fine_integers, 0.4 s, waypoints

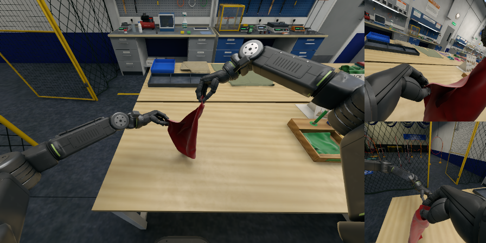R 523 -73 354, -54 31 -78, 50 87 0, 0, tips 12 38 102, 17 46 105, 3 47 104, -10 42 102, -23 44 92. L 561 68 201, -16 -86 -48, -98 17 1, 0, tips 13 -38 103, 18 -48 104, 4 -48 104, -11 -44 102, -23 -46 91. Base. Head 0 45. Camera 136 0 636, 70 0 -71, 0 -100 0
52303,-7344,35410,-6345,-23947,-2280,0,1206,3812,10216,1738,4632,10497,309,4680,10402,-1045,4235,10207,-2313,4409,9205,56068,6827,20097,14073,-16709,8242,0,1325,-3784,10252,1782,-4752,10427,369,-4801,10430,-1069,-4428,10213,-2341,-4602,9140,0,0,0,-7,7855

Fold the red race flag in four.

52151,-8810,31071,-7114,-22661,-2961,0,1355,4339,10016,1752,4163,10352,325,4547,10344,-1045,4273,10208,-2304,4452,9206,54772,10638,24577,16459,-17833,7102,0,1352,-4372,9983,1747,-4320,10269,374,-4715,10386,-1067,-4472,10209,-2328,-4651,9137,9,15,0,-5,7855
